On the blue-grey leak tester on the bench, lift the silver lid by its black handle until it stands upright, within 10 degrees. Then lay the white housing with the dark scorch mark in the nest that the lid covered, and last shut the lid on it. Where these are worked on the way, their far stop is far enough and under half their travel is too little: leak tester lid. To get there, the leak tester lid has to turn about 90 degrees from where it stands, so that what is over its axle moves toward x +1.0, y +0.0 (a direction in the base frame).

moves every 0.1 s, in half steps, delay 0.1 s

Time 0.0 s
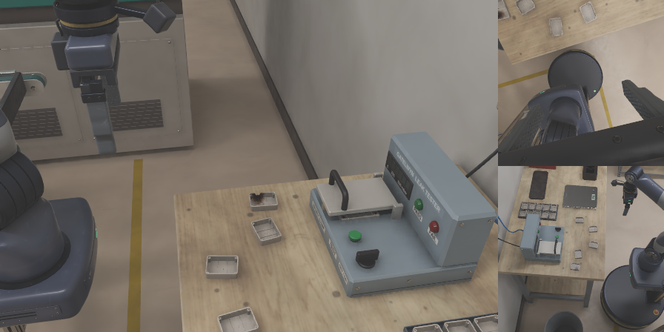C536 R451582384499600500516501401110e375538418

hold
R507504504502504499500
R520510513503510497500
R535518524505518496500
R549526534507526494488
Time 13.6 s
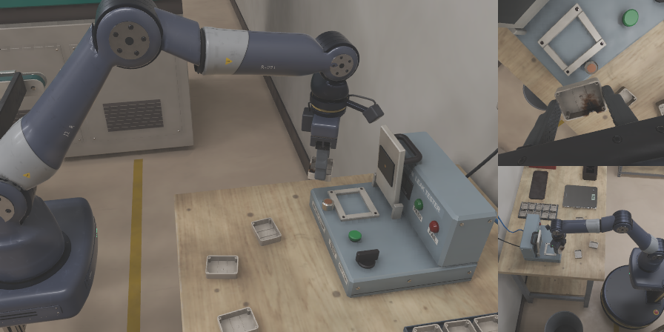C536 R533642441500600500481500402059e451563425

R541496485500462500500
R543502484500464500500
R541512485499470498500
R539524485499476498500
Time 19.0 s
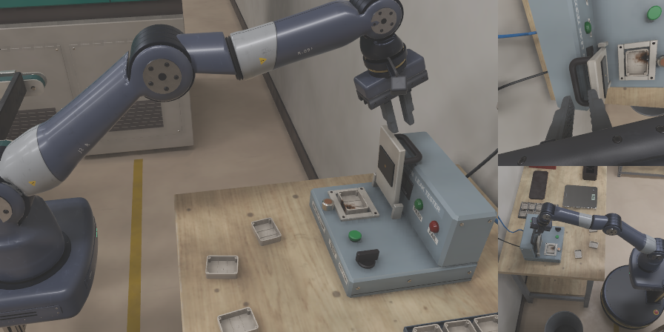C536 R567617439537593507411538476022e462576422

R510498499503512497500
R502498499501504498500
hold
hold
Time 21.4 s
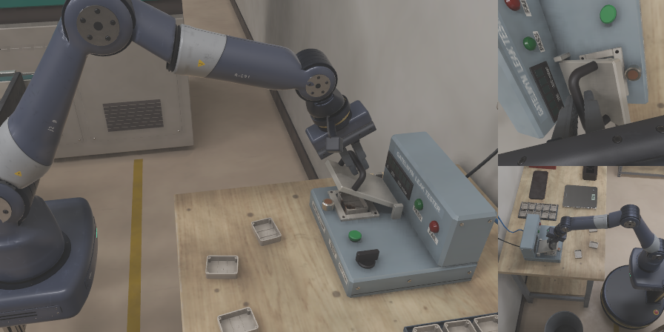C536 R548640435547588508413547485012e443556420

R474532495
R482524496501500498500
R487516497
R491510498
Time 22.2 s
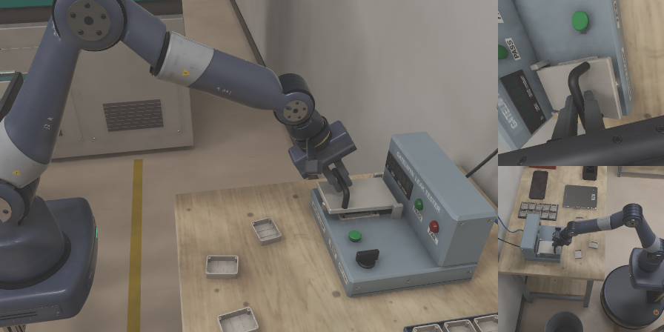C536 R542648434549587509414550485012e441554419

hold
R498502499
hold
hold
R498500499500500500520
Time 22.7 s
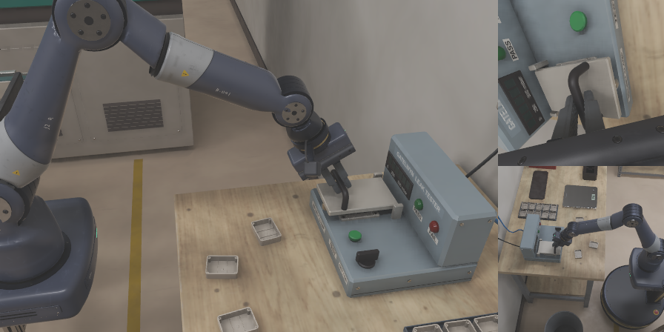C536 R542649434549587509415550485012e441554419

hold
hold
hold
hold
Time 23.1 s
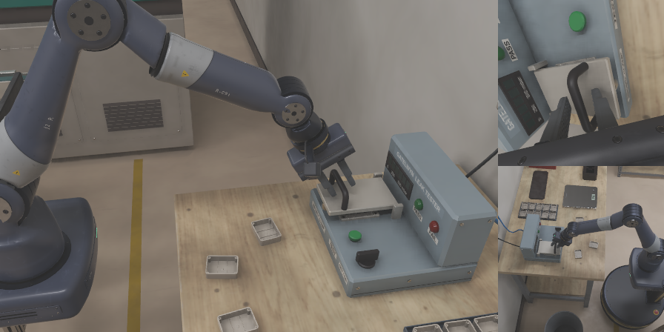C536 R542649434549587509414550485032e441554419

hold
R498496499
R489482497
R478466496500500500513
R467444492
R458428491500500500526
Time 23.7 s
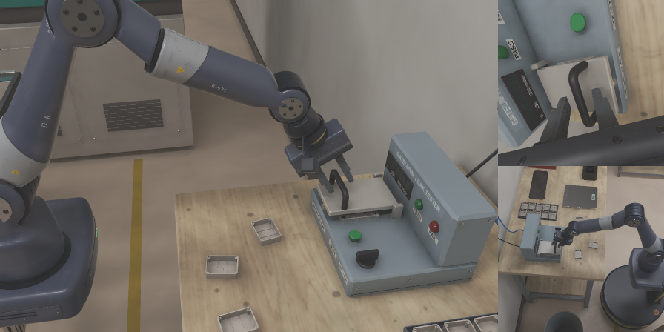C536 R540645434549587509415550485037e438552419

R456422491
R456430491500500500516
R467446494
R480464495
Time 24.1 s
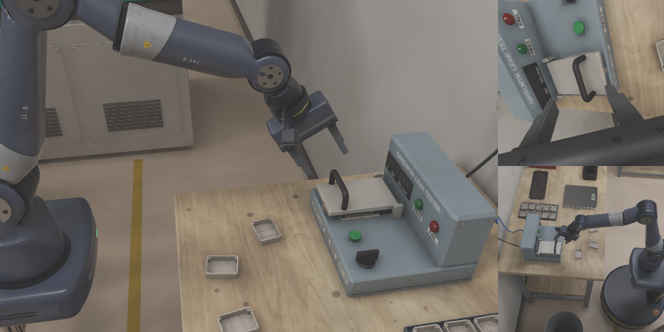C536 R531630432549587509415550485069e425545417

R491482496
hold
hold
R498500501
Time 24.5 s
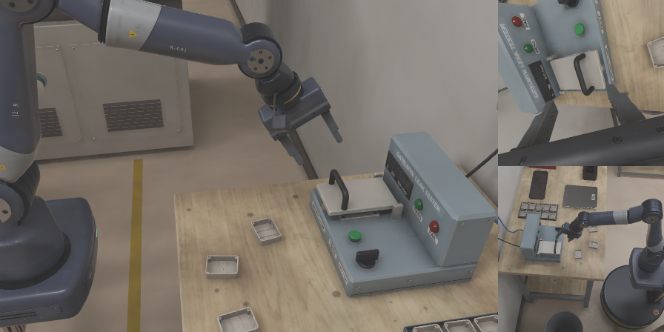C536 R528625432549587509415550485069e421543416

hold
hold
hold
hold
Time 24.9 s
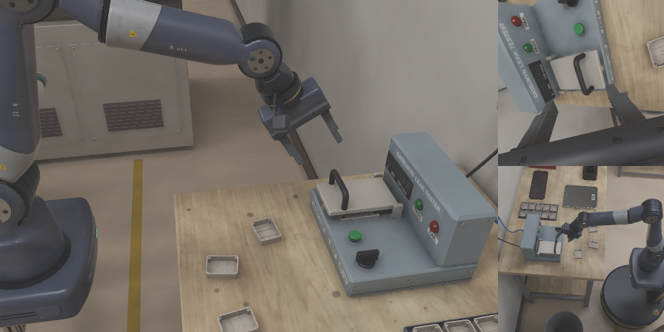C536 R528625432549587508415550485069e421543416

hold
hold
hold
hold
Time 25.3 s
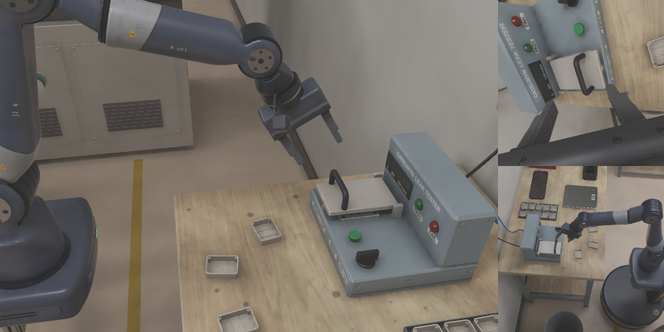C536 R528625432549587508415550485069e421543416

hold
hold
hold
hold
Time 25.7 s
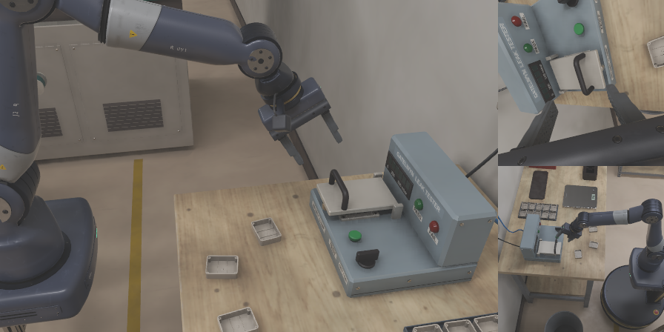C536 R528625432549587508415550485069e421543416

done
